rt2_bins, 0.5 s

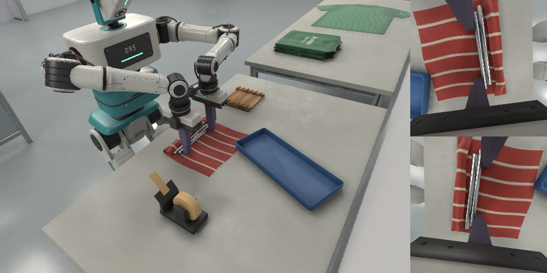R 488 -71 15, 0 0 -100, 99 11 0, 0. L 470 82 15, 0 0 -100, -99 -11 0, 0. Base. Camera 1065 -519 659, -57 53 -63, 73 68 -8

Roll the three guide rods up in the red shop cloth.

0 127 128 128 128 128 128 255 127 128 128 128 128 128 255 128 128 128
